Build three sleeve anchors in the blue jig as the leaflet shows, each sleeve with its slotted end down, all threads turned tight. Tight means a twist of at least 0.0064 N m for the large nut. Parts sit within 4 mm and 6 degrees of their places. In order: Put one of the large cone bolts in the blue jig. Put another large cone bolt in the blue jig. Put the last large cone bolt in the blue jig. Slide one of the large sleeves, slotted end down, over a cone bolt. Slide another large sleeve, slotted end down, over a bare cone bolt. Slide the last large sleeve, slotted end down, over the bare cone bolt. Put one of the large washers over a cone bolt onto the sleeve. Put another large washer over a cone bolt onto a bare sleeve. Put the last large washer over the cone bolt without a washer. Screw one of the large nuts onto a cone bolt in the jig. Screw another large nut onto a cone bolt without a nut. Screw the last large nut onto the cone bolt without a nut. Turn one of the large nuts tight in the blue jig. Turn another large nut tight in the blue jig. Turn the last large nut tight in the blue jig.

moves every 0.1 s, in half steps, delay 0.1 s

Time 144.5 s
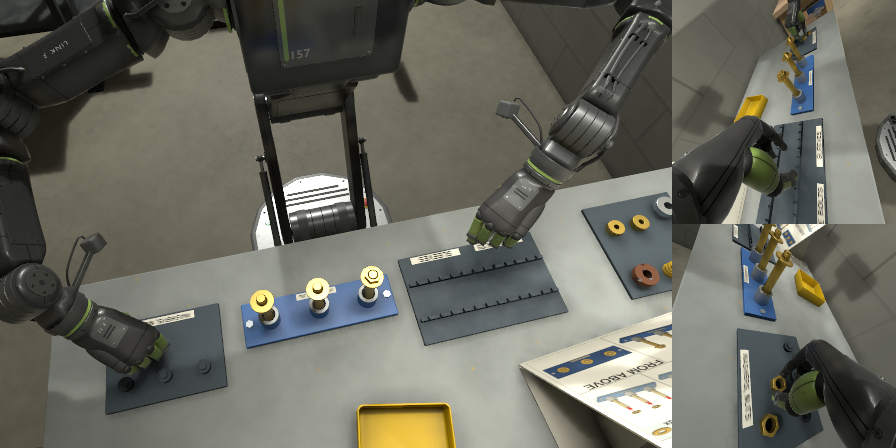C562 R424685291500600500593500463010t515529625i515563626m507544568r490540560l479541554e374622365 L566665335500600500573500568019t515477624i515429625m506457574r490460565l479461560e625603412

R532410509500482500500m500500497r500501498l500501498
R555420518500478500500
R570428521500474500500
R575432521500474500500m500501499r500502499
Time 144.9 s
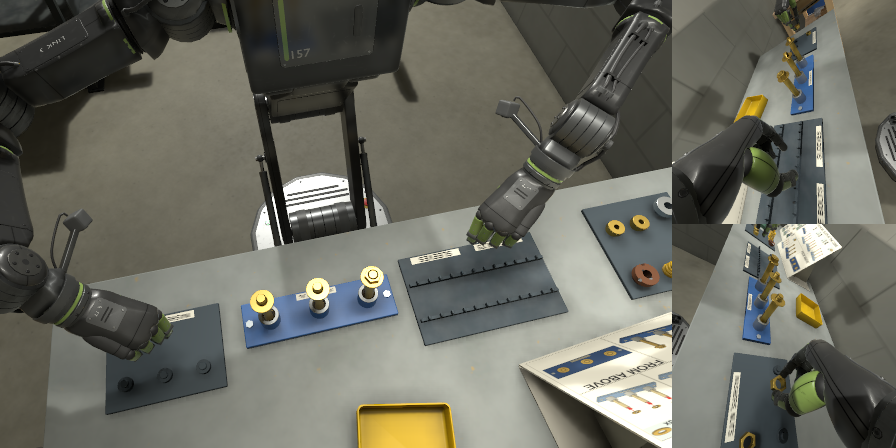C562 R432668293500600500597500476010t515529624i515564626m507544565r490541558l478542552e374619363 L566665335500600500573500568019t515477624i515429625m506457574r490460565l479461560e625602412

R577436522500474500500e527494460
R578438523500474500500
R579446522500474500500
R582456521500474500500
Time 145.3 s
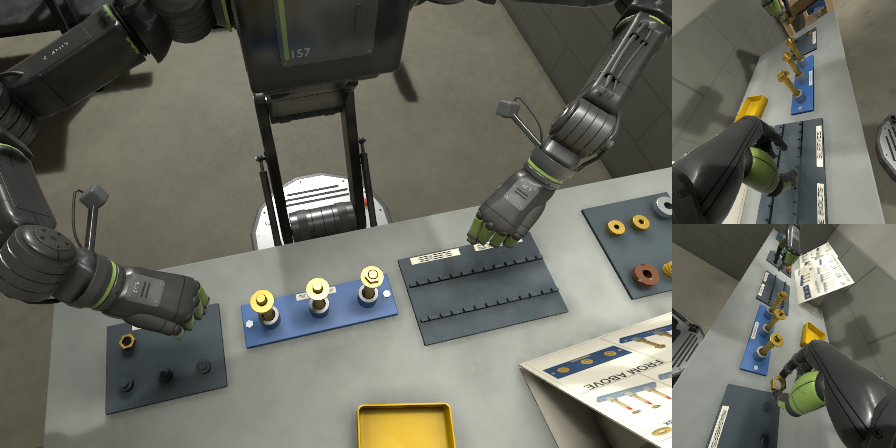C562 R449654298500600500600500496010t515529624i515564626m507545564r490543557l478542552e379618355 L566665335500600500573500568019t515477624i515429625m506457574r490460565l479461560e625602412

R591468525500474500500
R595482527501474498500
R596490528501474498500e561504449
R598492527500474500500e564502451
